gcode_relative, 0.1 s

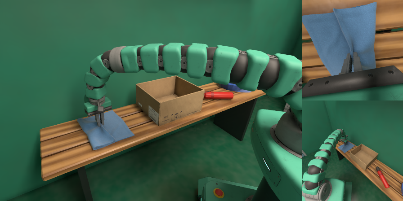R 785 -98 45, 5 -3 -100, 63 78 0, 8. Camera 390 493 542, 21 -85 -48, -97 -25 1

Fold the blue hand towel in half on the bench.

G91 G1 X-9.8 Y-11.4 Z0.0 A0.6 B0.6 C-0.4 S0.0
